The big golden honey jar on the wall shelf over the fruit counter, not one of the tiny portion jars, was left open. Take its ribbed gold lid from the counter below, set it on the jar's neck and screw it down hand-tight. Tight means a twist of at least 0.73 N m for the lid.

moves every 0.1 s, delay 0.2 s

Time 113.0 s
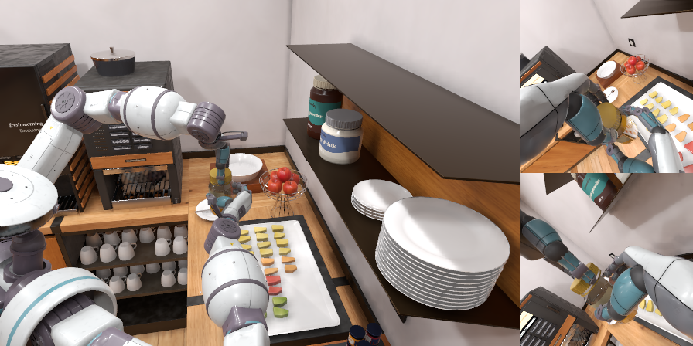C531 R474663488446517582584500555074t520511653i529605655m505606654e496660316 L474646491499600500490500400062t522481653i530400655m506398654e363598505

R502499503500491500500 L496502499499552499500e469534547
R503498504500491500500 L496501500499552499500e476540544
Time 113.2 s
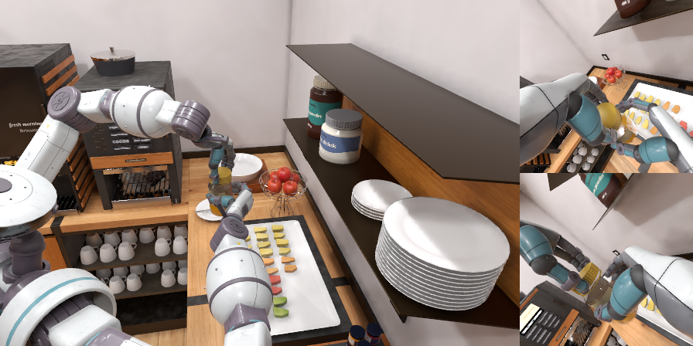C531 R473662488440517578580500561074t520511653i529605655m505606654e496656316 L473645489499600501455500411062t522481653i530400655m506398654e356601514

R503499502500491500500 L496502500498552500500e482546541
R502499501499491500500e490457513 L496502500498551500500
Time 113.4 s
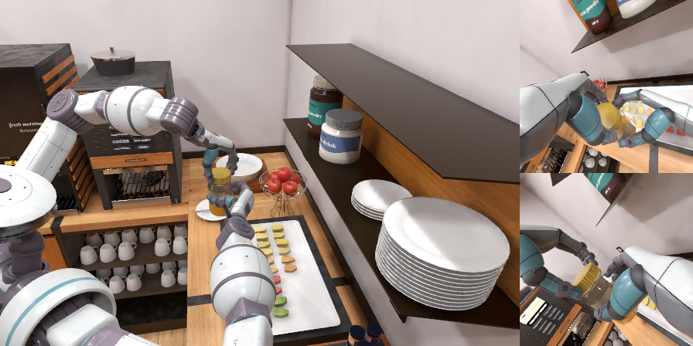C531 R473662488435517574575500566074t520510653i529605655m505606654e494650317 L472645489499600502425500434062t522481653i530400655m506398654e350607523

R503498501499491500500e490457516 L496501500498550500500
R503498502500491500500e492463518 L496502501499549500500
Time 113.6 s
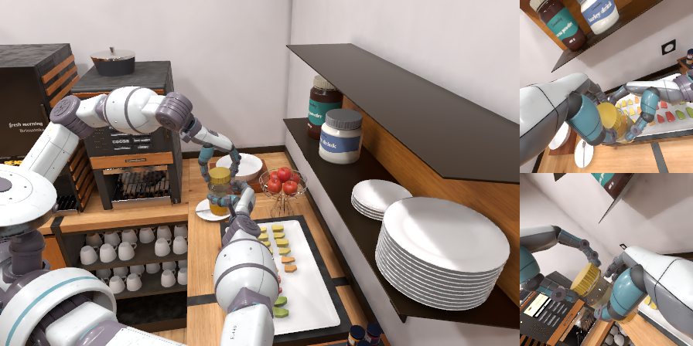C531 R474662488431517570571499571074t520510653i529605655m505605654e493643319 L472646489499600502406500466062t522481653i530400655m506398654e346616531

R503500503500492501500 L497503503499549500500
R503500503499492501500 L498503503499550501500
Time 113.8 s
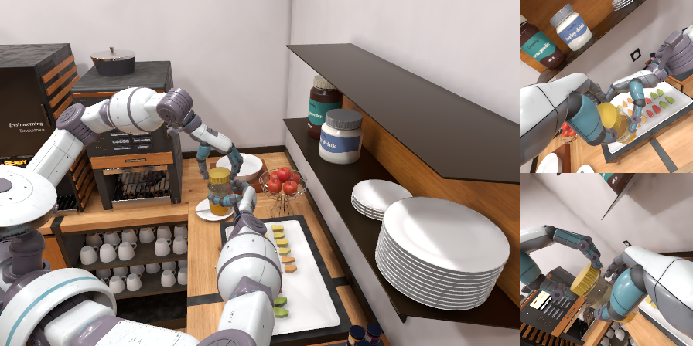C531 R474662488426517565566499575074t520510653i529605655m505605654e491634322 L471645489499600502400499502062t522481653i530400655m506398654e346626537

R503499502499491501500 L499503503499551501500e538536497
R503499501500492500500 L499502502499544501500e533518491
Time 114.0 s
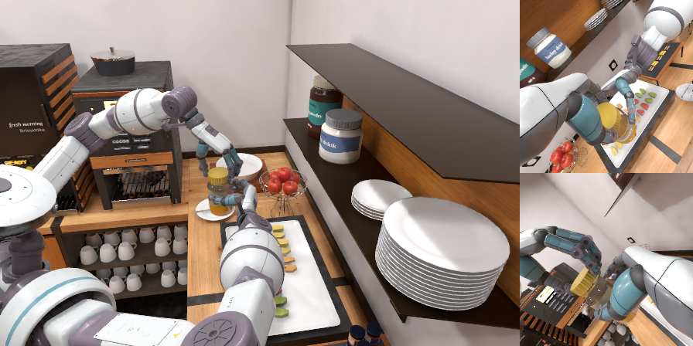C531 R474662489422517561561499579074t520510653i529605655m505605654e490629325 L470646489501600502407500536062t522481653i530400655m506398654e350635540

R501499500500493500500 L499502501500535501500
L498501499500521501500
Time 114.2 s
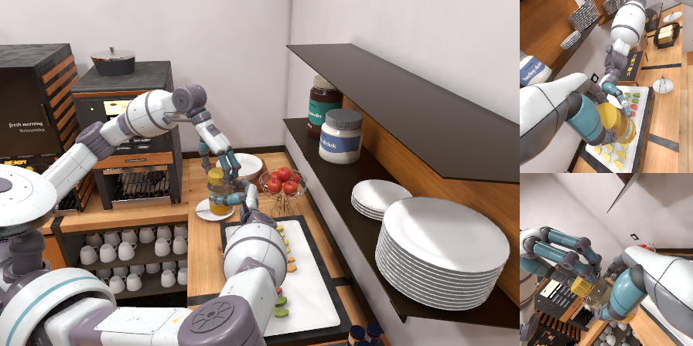C531 R474662489419517556556500583074t519510653i529605655m505605654e490624329 L470646490501600501426500568062t522481653i530400655m506398654e357643540

hold
L498501500
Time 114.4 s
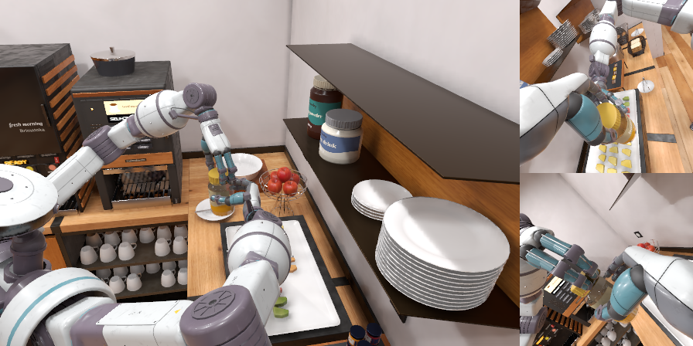C531 R475662489416517551552499585074t520510653i529605655m505605654e490622332 L470646490502600500446501584062t522481653i530400655m506398654e363645538

L498501501501501501500
Rt508536495m500489499
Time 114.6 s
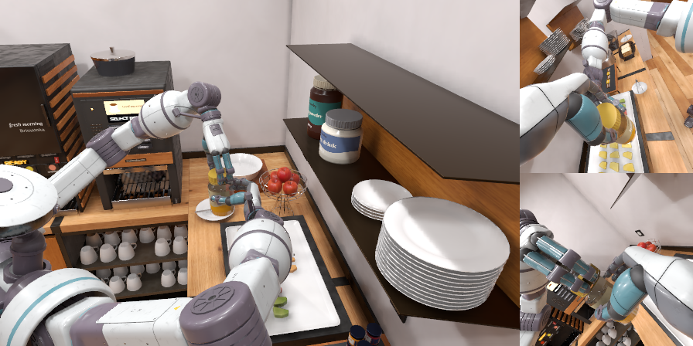C531 R475662489415517551551499586074t520510653i529605655m505605654e489621332 L470646490501600500452501588062t522481653i530400655m506398654e365646537

R501499500 L500502500
hold
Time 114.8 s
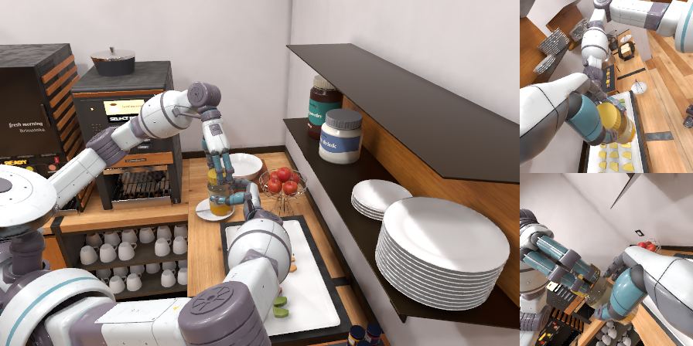C531 R474662489416517551551499586074t520510653i529605655m505605654e489621332 L470646490501600500452500588062t522481653i530400655m506398654e365646536

L499501500500508500500
L498500501501518500500e515501491
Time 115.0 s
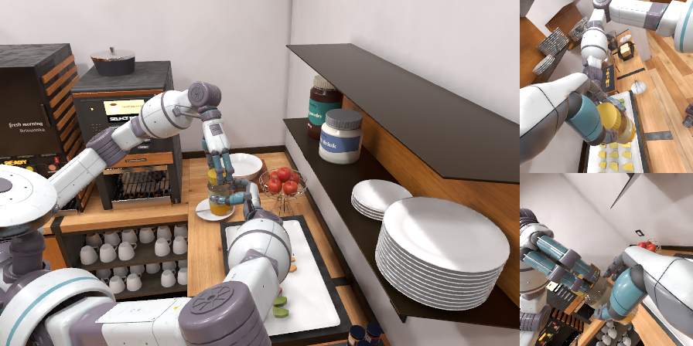C531 R474662489416517551551499586074t520510653i529605655m505605655e490622332 L470646490501600500453500588062t522481653i530400655m506398654e365646536

L500501501501523500500
L501502501501525501500
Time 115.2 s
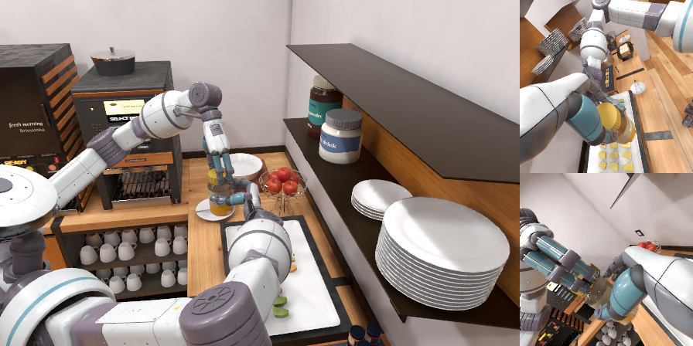C531 R474662489416517551551499586074t520510653i529605655m505605655e490622332 L470646490501600500456500590062t522481653i530400655m506398654e367646536

L501503501500525501500e520495484
L500501501501524501500e516486483
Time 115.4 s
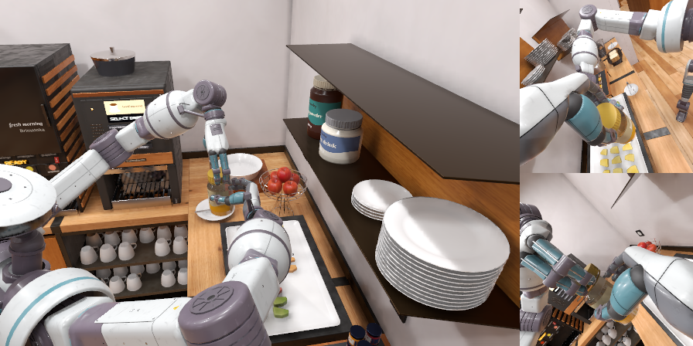C531 R474662489416517551551499586074t521510654i529605655m505605655e490621332 L470646491501600500472500596062t522481653i530400655m506398654e371646533

L498500501501522501500e514483483
L498500500501520500500e511486485
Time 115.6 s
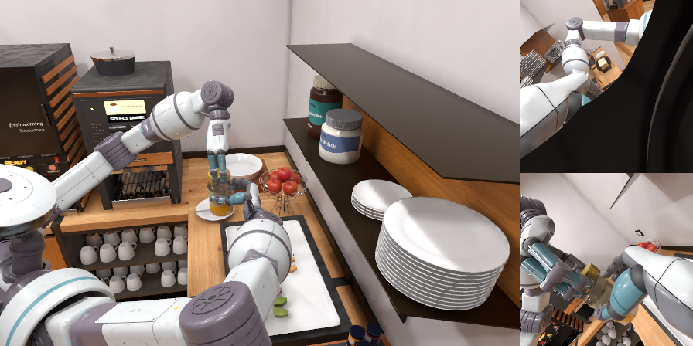C531 R474662489416517551551499586074t521510654i529605655m505605654e490622332 L470646491501600499489501599062t524481654i530400655m506399654e375646530

L499501500501516500500
R501499500499498501500 L499502501501513501500t494466492m501510498
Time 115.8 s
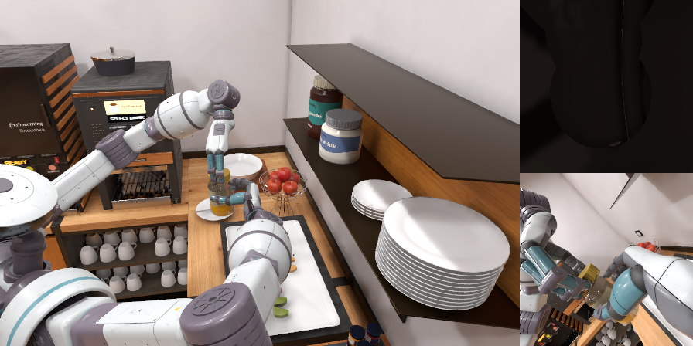C531 R474662489416517551552499585074t521510654i529605655m505605654e490622332 L470646491501600499504501600061t527482654i529400655m505400654e378643527

L500501501501509501500
Lt491467493
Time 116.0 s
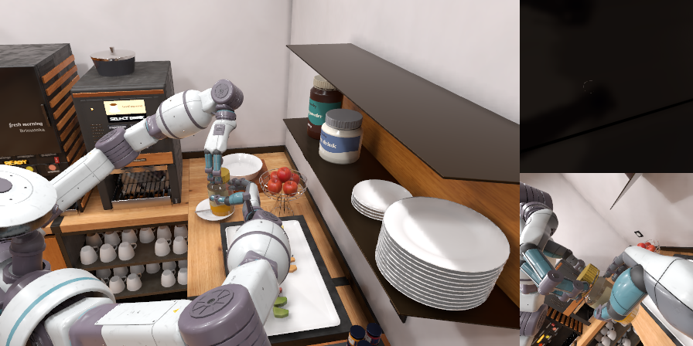C531 R474662489416518552553499585074t521510654i529605655m505605654e490622332 L470646491501600499515501599061t529482654i529400655m505401653e380641524

hold
R499498499t505536494 Lt489467493m502509499
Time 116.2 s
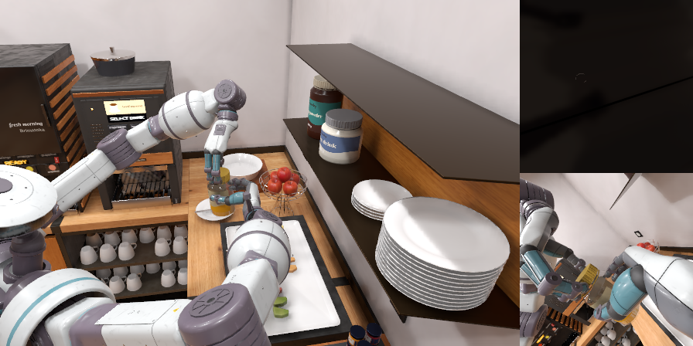C531 R474662489416518552553499585074t522510654i529604655m505605654e489622332 L471646491501600499520501598061t529481654i528400655m505401653e382641523

L497501499501504500500
L498501500501506500500e500497497
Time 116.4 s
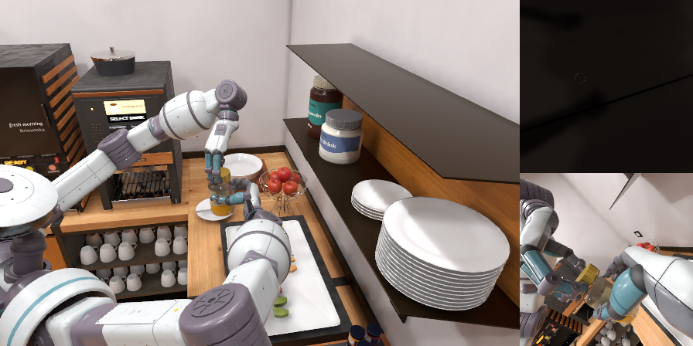C531 R475662489417518552553499585074t522510654i529604655m505605654e489622332 L471646491500600499520501598061t529482654i528400655m505401653e382641523

L499501500501508500500t488467492m503509498
L500501500
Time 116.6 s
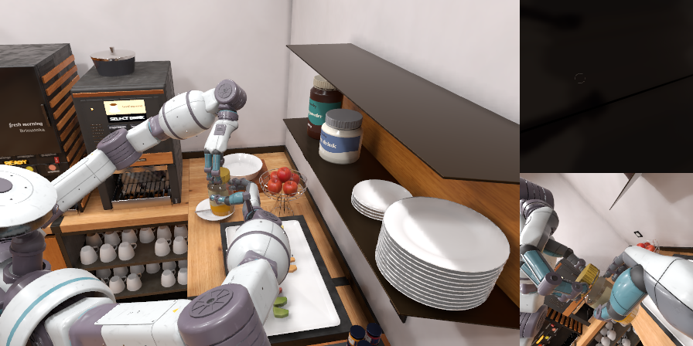C531 R474662489417518552553499585074t521510654i529604655m505605654e489622331 L470646491500600500520500598061t528482654i528400655m505401654e382641523

hold
Lt487467492m502510498
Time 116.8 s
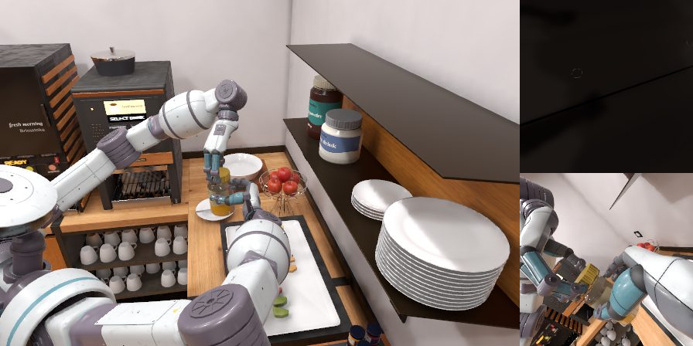C531 R474662489417518552553499585074t521510653i529604655m505605654e489622331 L470646491501600500524500597061t528482654i528400655m505401654e382640522

Rt504536495m501490499
Lt490472494i501518498m502508499
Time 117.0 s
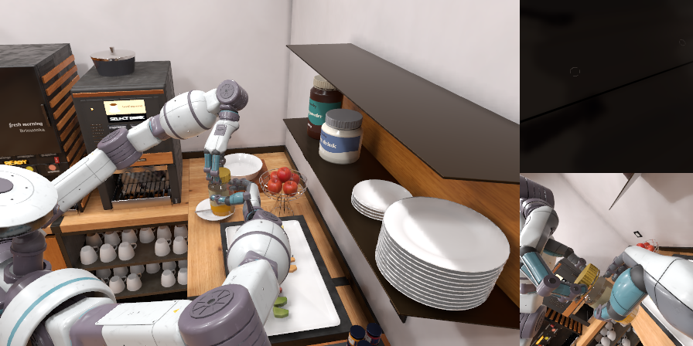C531 R475662489417518553553500585074t522510653i528605655m505605654e489622331 L471646491500600500524500597061t528482654i528400655m506400654e382640522

L499501500500503500500t495488499i501508500m501504500
L499500500500501500500t501500500i500499500m500501500
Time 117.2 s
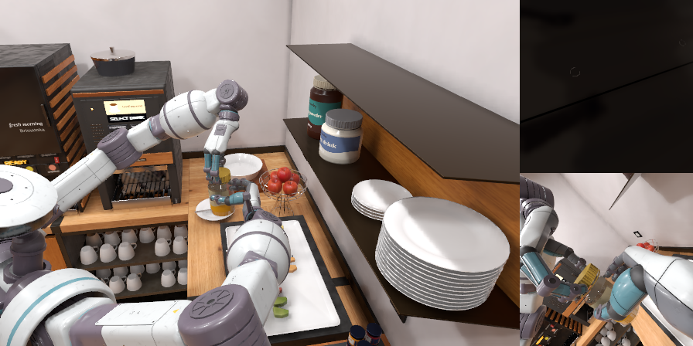C531 R474662489417518553553500585074t521510654i528605655m505605654e489622331 L470646491500600500524500597061t527482654i528400655m506400654e382640522

L499499500t500501500m500500499
L499499500501501500500m500499500
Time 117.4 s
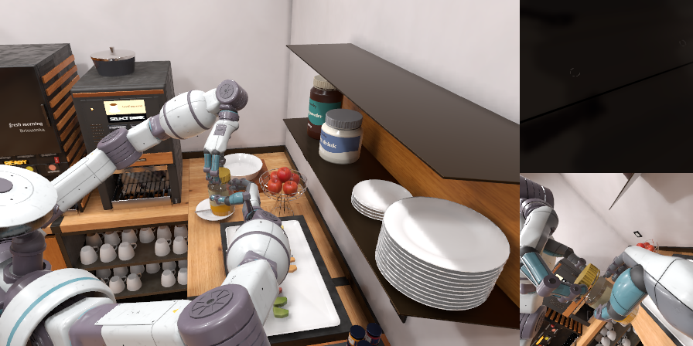C531 R474662489417517553553500585074t521510654i528605655m505605654e489622331 L470646491500600500524500597062t527482654i529400655m506400654e382640522

L499496500t499500500i500499500m500499500
L499491500t499502500i500498500m500498500e501492495
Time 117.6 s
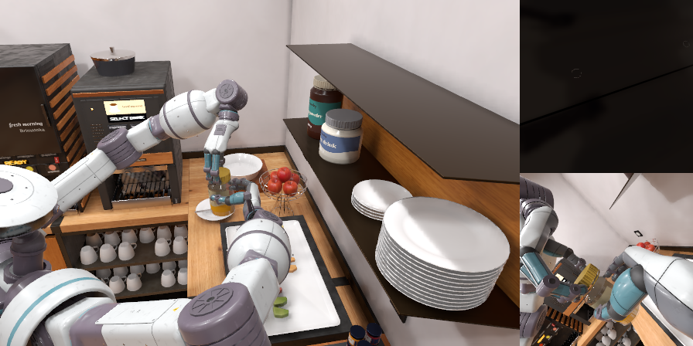C531 R474662489416517551552500585074t521510654i529605655m505605654e489621332 L470646491500600500523500597064t529483654i529399655m505399654e382640522

L496484499498501500500t498507500i500494500m500494500e497489496
L491478497496500501500t495511499i501492500m501490500e494483497
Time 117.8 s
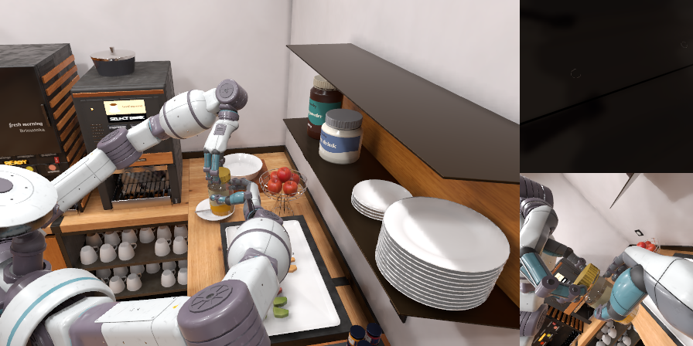C531 R474662489416517551551500586074t521510653i529605655m505605655e489621333 L470645492500600500524500597065t528484654i528398655m505398654e382640522

R502498496500502500500 L482480497492500502500t495511500i501490500m501489501e489493506
R505489493501506500500t503535495 L472477496487501503500t496510500i501490500m500490501e484500514
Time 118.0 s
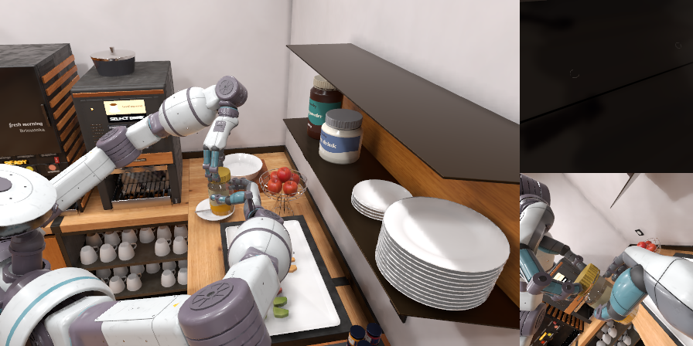C531 R474662489415517550551500586074t521510653i529605655m505605655e489620333 L470642491500600499524501597070t528486654i528396655m505396654e382636521

R509487487500511500500 L463485495483501505500t498508500i501492500m500492500
R513481482500515500500 L459490493481501505500m500496500
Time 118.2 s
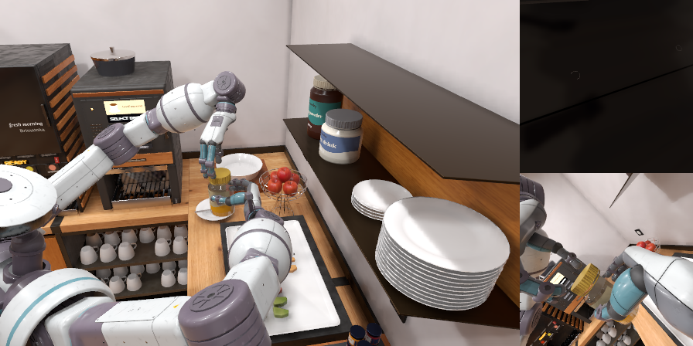C531 R475661488416517551552500586074t521510653i529605655m505605655e489621332 L467637490499600494524506597085t524494653i529389655m506388654e380634521

R516477479500517500500e476498463 L459493493480501505500t499502500i500499500m500499500
R517476478500518500500e474497464 L462494493481501506500i500501500m500501500e474530528
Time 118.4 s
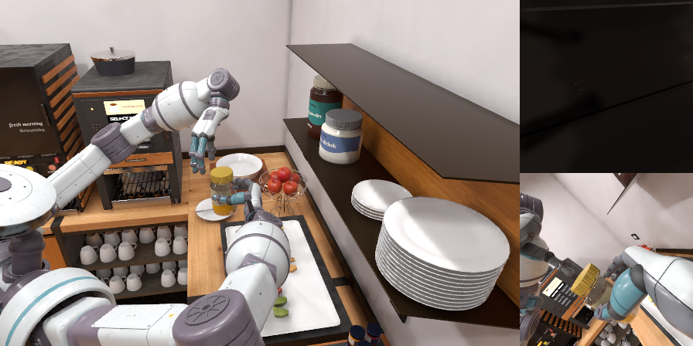C531 R478658486422517560561500580074t520510653i529605655m505606655e485622322 L457633488495598479524521595099t522501653i530382655m506381655e373640529

R517475478500519500500e479508463 L465495494482501506500e477531524
R517475478500519500500 L468495494483501505500e484539520
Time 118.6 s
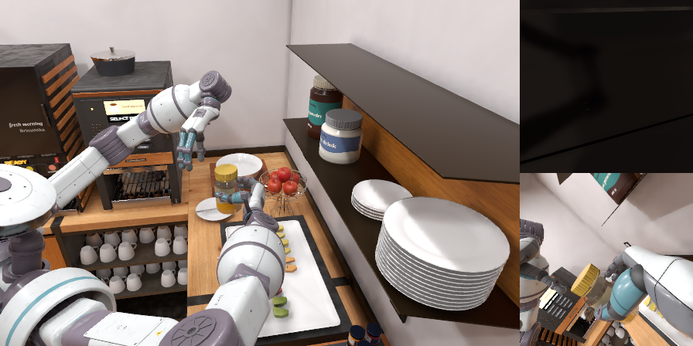C531 R481655482428517567568500573074t520510653i529605655m505606655e483622318 L450632487493595469524531592101t522502653i530381655m506381655e370643533

R517478477500518500500 L473498494485501504500e494549515
R518478478500518500500e496537471 L477499495487501504500e501552510
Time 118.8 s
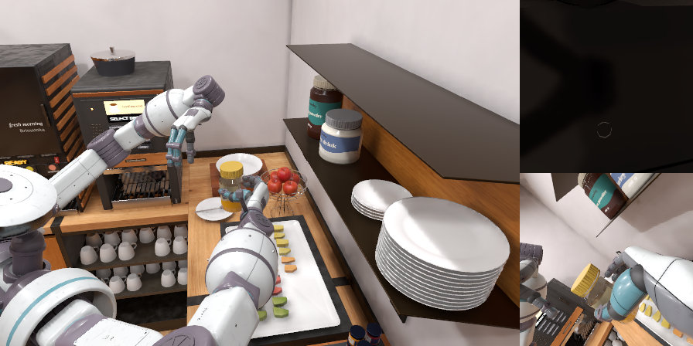C531 R485650479438517576577500563074t520510653i529605655m505606655e478624310 L443630485489590458523543587100t522502654i530382655m506382655e365649538

R519474478500520500500e497534476 L481498496489501504500e502545505
R521472476500523500500e495523481 L484499498491501503500e502536503
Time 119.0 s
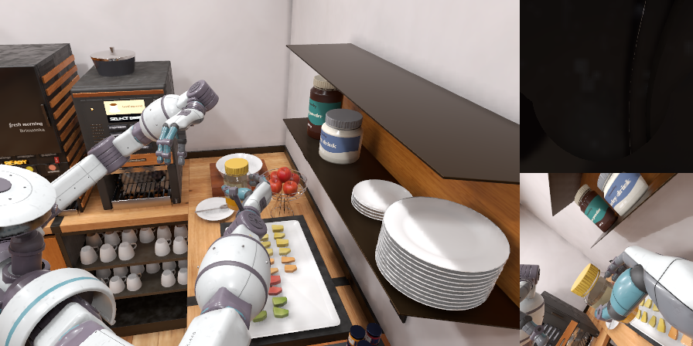C531 R489645474449517584585500552074t520510653i529605655m505606655e476630303 L436629483487585449523553582100t522502654i530382655m506382655e363659541

R521467473500525500500e491510485 L487498499494501502500e502524501
R522466471500527500500e495506492 L492500499
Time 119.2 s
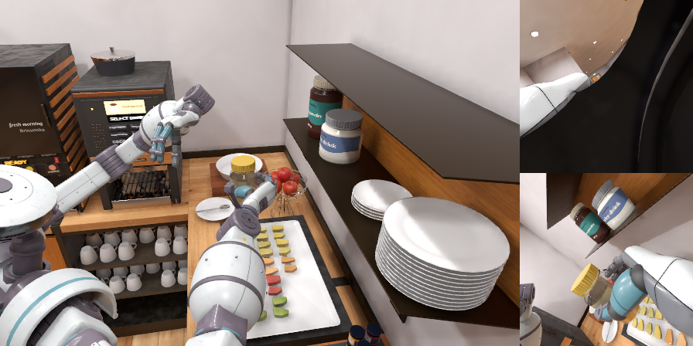C531 R494641470461517590592501539074t520510653i529605655m505606655e475638297 L432629482484581443522559578100t522502654i530382655m506382655e363668543

R522465471501528500500e502507499
R525465472501528499500e511508508
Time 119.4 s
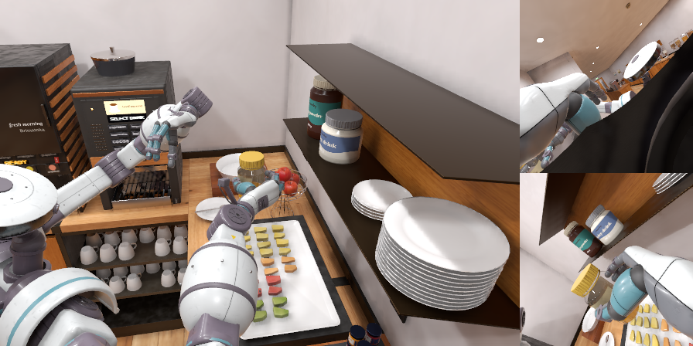C531 R500634464478518596597501522074t520510653i529605655m505606655e473640294 L430628482483578439521563575100t522502654i530382655m506382655e363673543

R527467474500528500500e513499514
R527466474500528500500e505481515
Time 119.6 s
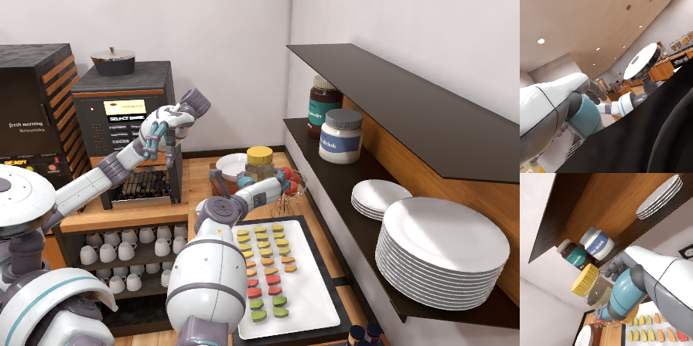C531 R505627458498517598600501502074t520510653i529605655m505606655e473642293 L429628482483577439521563574100t522502654i530382655m506382655e363673543

R525466475500528500500t506535495e491458514
R523466478500527499500e490454517
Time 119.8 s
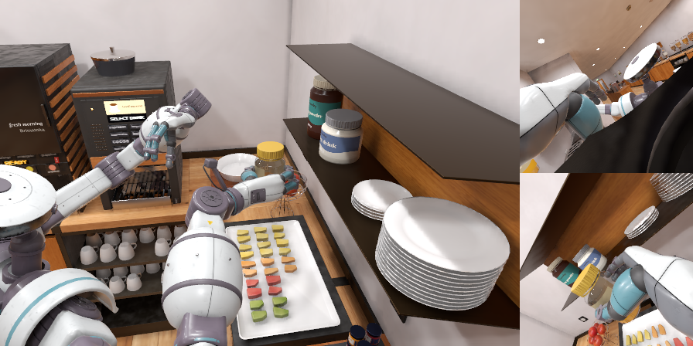C531 R512620452517517597598501482074t520510653i529605655m505606655e475642295 L429628481483577439521564574100t522502654i530382655m506382655e364674543

R525470484500523499500e493458521
R532478492500518499500e501471523
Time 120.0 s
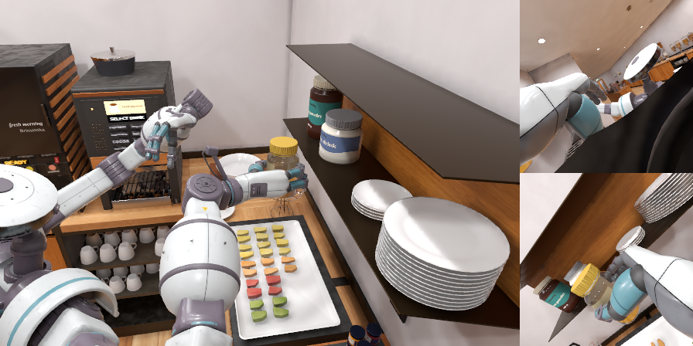C531 R519614446536518591593501463074t520510653i529605655m505606655e474635298 L430628482482577439521564574100t522502654i530382655m506382655e364674543

R540486500501513499500e508483523
R545496508500508500500e511490523
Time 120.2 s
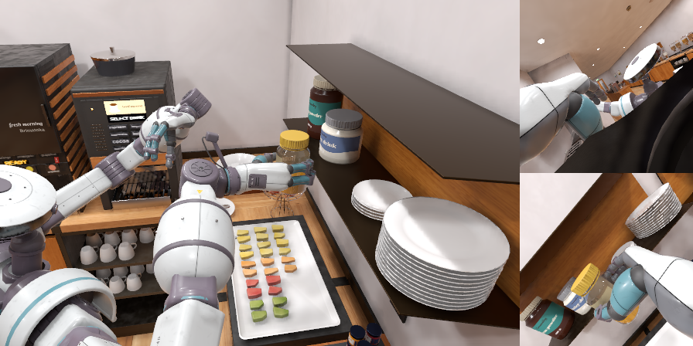C531 R524608442551518584585501448074t521510653i529605655m505606655e473627302 L429628482483577439521564574100t522502654i530382655m506382655e364674543

R546498512500505500500e511491522
R544498514501503499500e518501523
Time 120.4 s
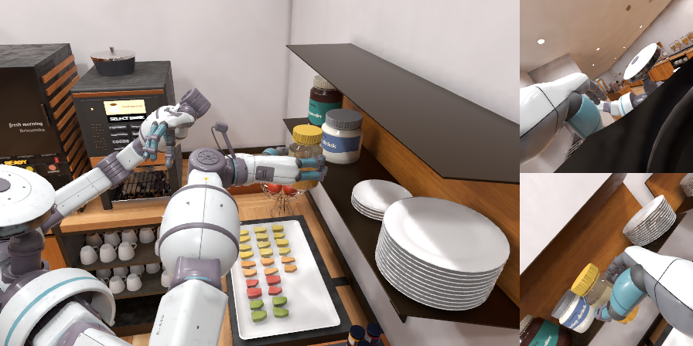C531 R532605442560518578580500439074t521510653i529605655m505606655e474623307 L429628482483577439521564574100t522502654i530382655m506382655e364674543

R543498514501503499500e518503523
R544501514e513498523
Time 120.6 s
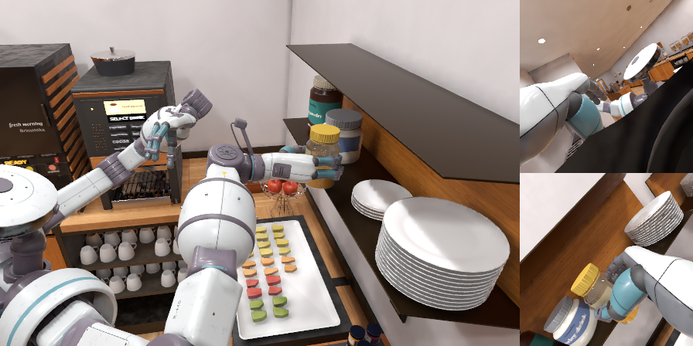C531 R543605444562519576577501436074t521510653i529605655m505605655e477621311 L430628482482577439521564574100t522502654i530382655m506382655e364674543

R544500514501502499500e508492522
R541500514501502499500e506489522
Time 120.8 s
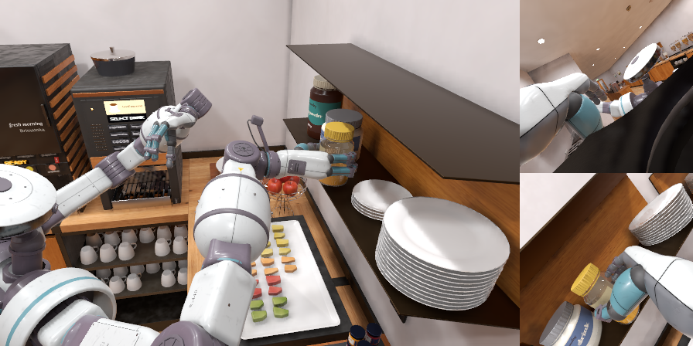C531 R552605447564519575576501435074t521510653i529605655m505606655e481621316 L429628482482577439521564574100t522502654i530382655m506382655e364674543

R533503512500502499500e508495520
R523504508e512506515
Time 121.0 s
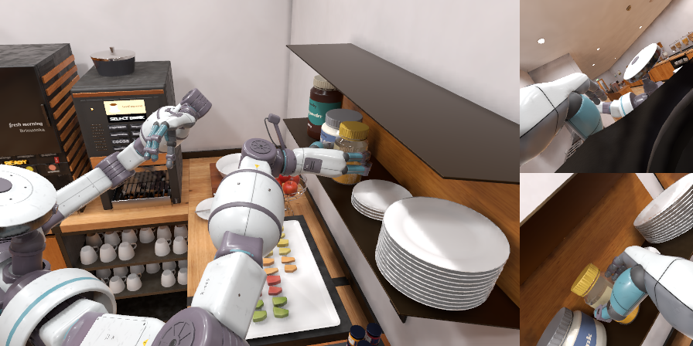C531 R562605450565518574575501434074t521510653i529605655m505606655e482620321 L429628482483577439521564574100t522502654i530382655m506382655e364674543

R514505504501501499500e512512509
R507505501e508509504
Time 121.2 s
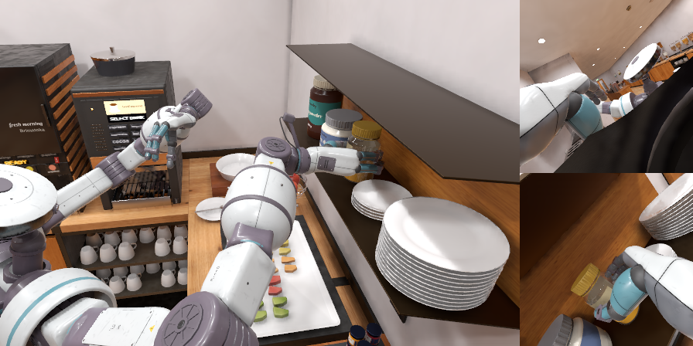C531 R570606453566519573574501433074t521510653i529605655m505606655e484618325 L429628482482577439521564574100t522502654i530382655m506382655e364674543

R502505500
R499502500
